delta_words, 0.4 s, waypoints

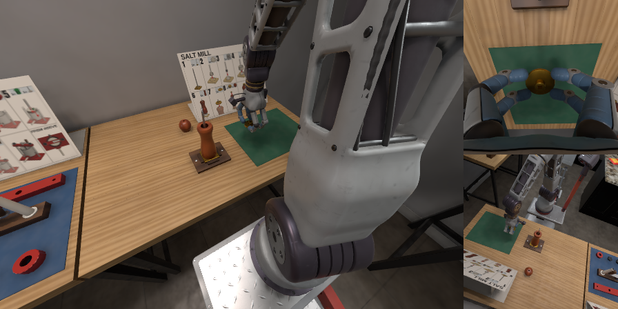R 73 387 488, 0 100 0, -47 0 88, 32, tips 18 -25 129, 18 23 130, -18 22 130, -18 -24 130. Camera 483, 0 76 65, 100 0 0

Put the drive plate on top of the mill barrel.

R left 80 up 136 near 42 tipaway 0 close 15t500501500i500497499m500497499r500505498
